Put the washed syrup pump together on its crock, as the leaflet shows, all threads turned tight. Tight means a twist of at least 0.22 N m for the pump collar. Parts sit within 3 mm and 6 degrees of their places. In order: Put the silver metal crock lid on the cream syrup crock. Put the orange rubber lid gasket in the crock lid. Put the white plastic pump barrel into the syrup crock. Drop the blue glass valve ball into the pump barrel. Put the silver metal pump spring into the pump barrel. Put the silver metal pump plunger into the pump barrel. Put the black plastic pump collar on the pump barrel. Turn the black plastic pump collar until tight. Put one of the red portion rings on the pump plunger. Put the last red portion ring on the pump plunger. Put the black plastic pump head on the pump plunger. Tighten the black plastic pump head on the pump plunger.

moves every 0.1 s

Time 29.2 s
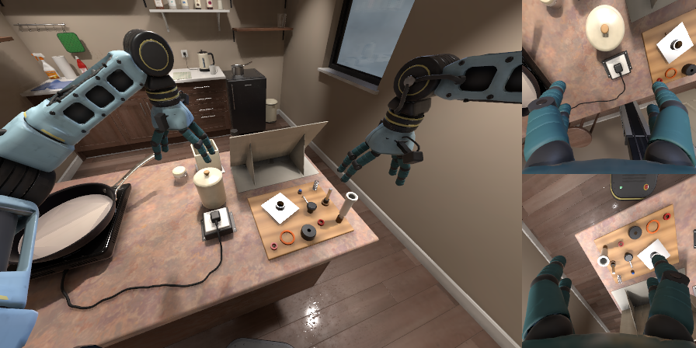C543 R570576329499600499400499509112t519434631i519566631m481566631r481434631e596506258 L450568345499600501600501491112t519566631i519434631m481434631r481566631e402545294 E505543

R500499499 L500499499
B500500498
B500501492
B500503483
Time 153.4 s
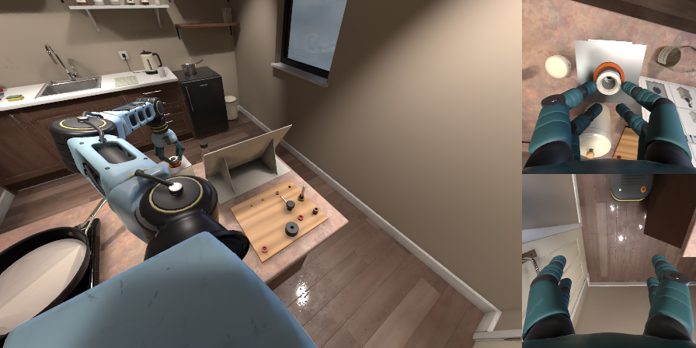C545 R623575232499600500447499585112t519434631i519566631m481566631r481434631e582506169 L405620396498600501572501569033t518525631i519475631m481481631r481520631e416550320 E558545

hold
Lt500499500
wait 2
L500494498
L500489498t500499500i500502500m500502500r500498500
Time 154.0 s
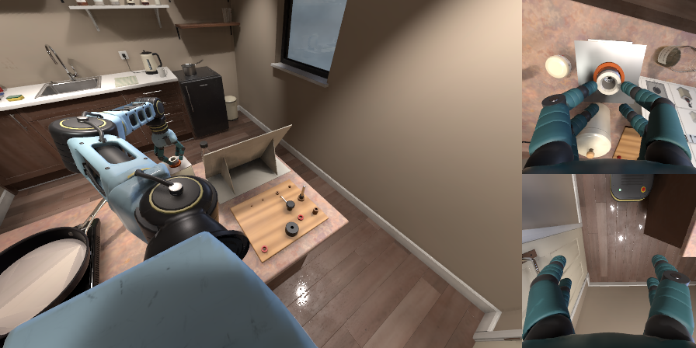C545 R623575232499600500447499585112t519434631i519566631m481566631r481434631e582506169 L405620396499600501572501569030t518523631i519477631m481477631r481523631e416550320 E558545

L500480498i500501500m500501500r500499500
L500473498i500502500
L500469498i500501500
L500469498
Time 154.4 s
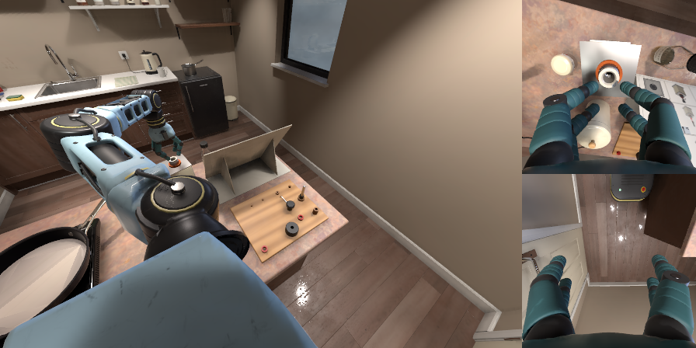C545 R623575232499600500447499585112t519434631i519566631m481566631r481434631e582506169 L405613396498600501572501569028t518522631i519478631m481478631r481522631e416547319 E558545

L500477499
Li500499500
hold
hold
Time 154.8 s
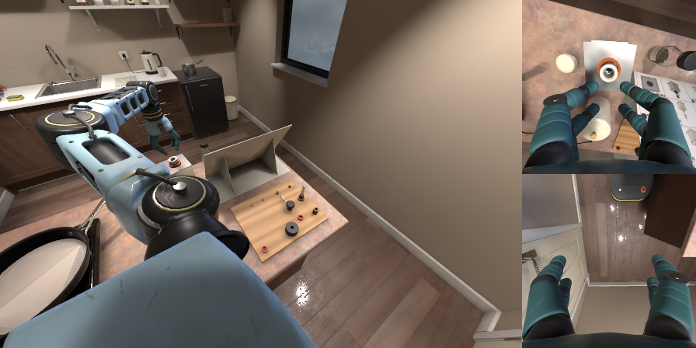C545 R623575232499600500447499585112t519434631i519566631m481566631r481434631e582506169 L405607396498600501572501569028t518522631i519478631m481478631r481522631e415546319 E558545

hold
L504494495500502500500
L510487491500504500500e495499492
L519478485500508500500
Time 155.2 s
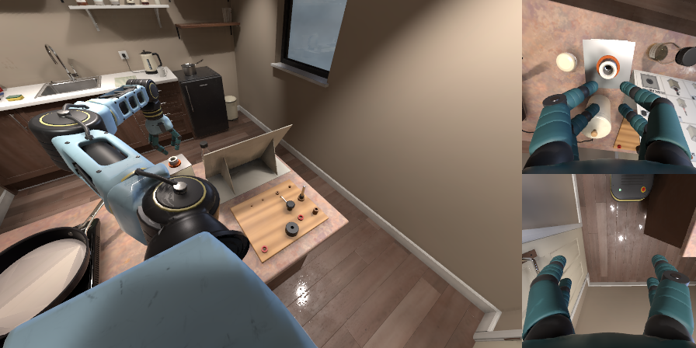C545 R623575232499600500447499585112t519434631i519566631m481566631r481434631e582506169 L407606396498600501573501568028t518522631i519478631m481478631r481522631e415545317 E558545

L526470479500512500500
L533469475500514499500
L538472473499516499500
L542478472499517499500
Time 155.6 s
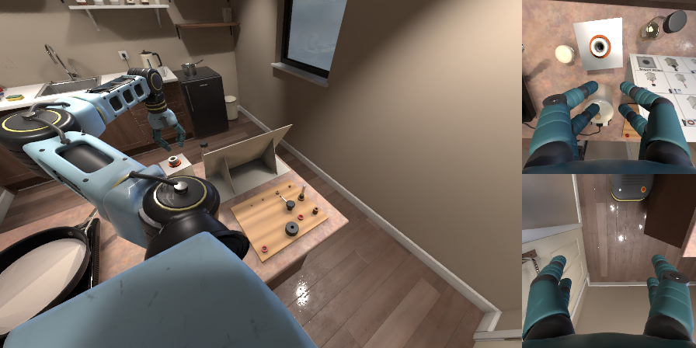C545 R624574232499600500447499585112t519434631i519566631m481566631r481434631e582505169 L418596388498600501583501555028t518522631i519478631m481478631r481522631e411542311 E558545

L545483472499518499500
L547487471499518499500
L549488470499518499500
L550490471499518499500
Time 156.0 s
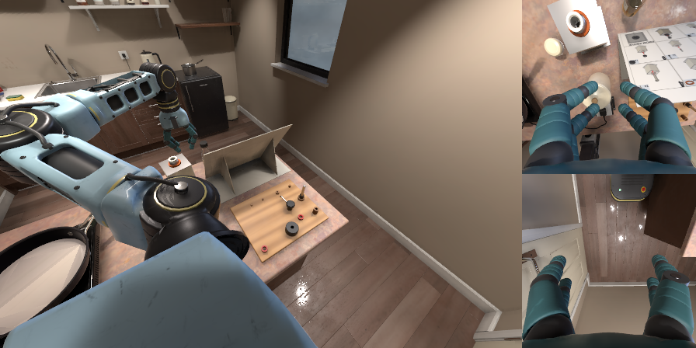C545 R623574232499600500447499585112t519434631i519566631m481566631r481434631e582505169 L433592380499600501593501538028t518522631i519478631m481478631r481522631e409540305 E558545

L550492473499518499500e498502498
L551496476499517499500
L552499479499516499500
L553502482499515499500
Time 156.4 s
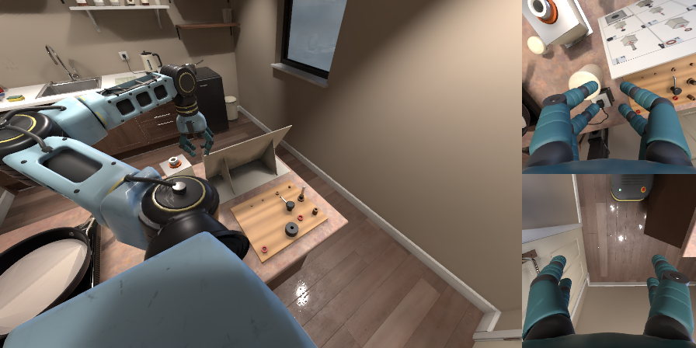C545 R623576233499600500447499585112t519434631i519566631m481566631r481434631e582506169 L449592373499600501598501520028t518522631i519478631m481478631r481522631e409542306 E558545

L554504484500514499500
L556505485500514499500
L557506485500514499500
L558507484499514499500
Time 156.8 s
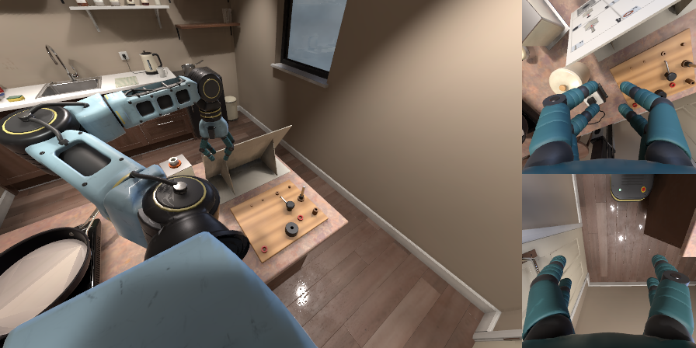C545 R623576232499600500447499585112t519434631i519566631m481566631r481434631e582506169 L467593368499600501600501505028t518522631i519478631m481478631r481522631e412542312 E558545

L558508485499513499500e519508533
L558508487500513499500
L556509490500513499500
L555511493500513499500
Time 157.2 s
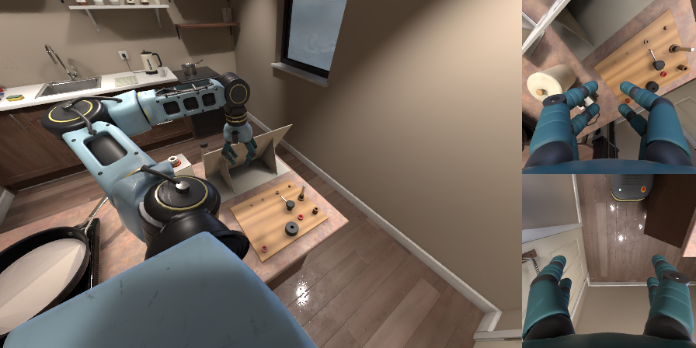C545 R623574232499600500447499585112t519434631i519566631m481566631r481434631e582505169 L484595365499600501600501492028t518522631i519478631m481478631r481522631e418543323 E558545

L554514496500512500500
L553518499500511499500
L552521502500511499500
L552523503500511499500
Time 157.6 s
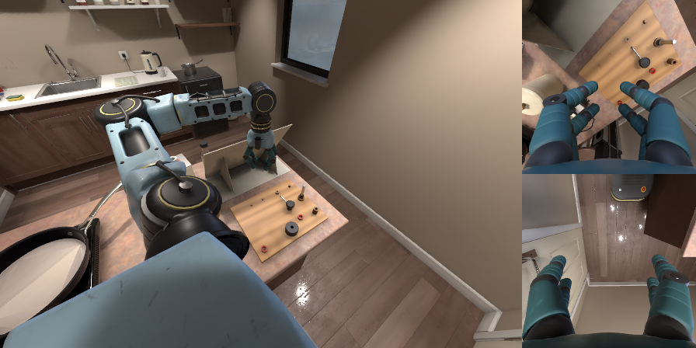C545 R623574232499600500447499585112t519434631i519566631m481566631r481434631e582505169 L503601364499600500597501478028t518522631i519478631m481478631r481522631e429547334 E558545

L552525503501511499500
L551525503501510499500
L549525504501510499500
L549525504501510499500e545517519
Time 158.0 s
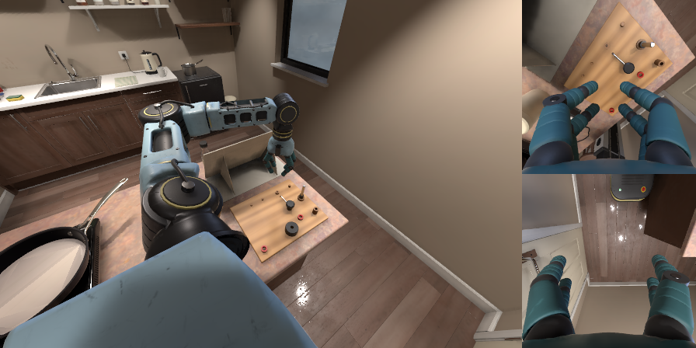C545 R623574232499600500447499585112t519434631i519566631m481566631r481434631e581505169 L519609366499600500594501467028t518522631i519478631m481478631r481522631e443553343 E558545

L548526503501511500500
L548527504501511500500
L547528505501510499500e547518510
L543532505501509499500
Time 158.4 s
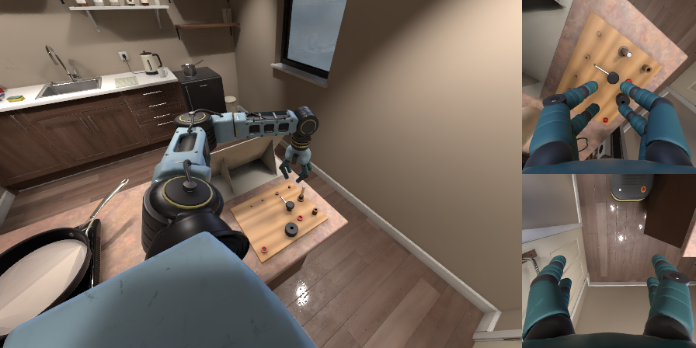C545 R623576232499600500447499585112t519434631i519566631m481566631r481434631e582505169 L535619367499600500590501456028t518522631i519478631m481478631r481522631e458560347 E558545

L537535505501508499500
L528537504501507499500
L519537503
L512531503502503499500
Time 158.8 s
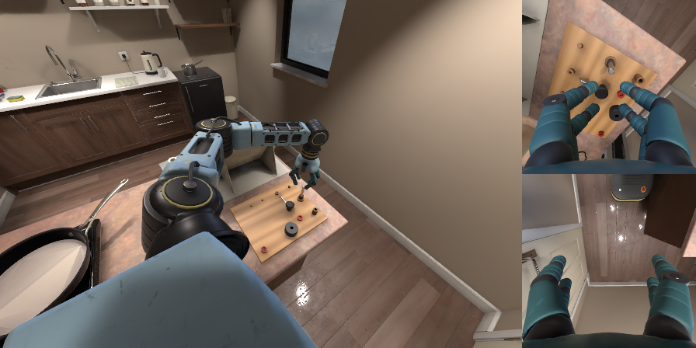C545 R623576232499600500447499585112t519434631i519566631m481566631r481434631e581505169 L544631368499600500586500450028t518522631i519478631m481478631r481522631e469566348 E558545

L506524502
L502514501
hold
hold
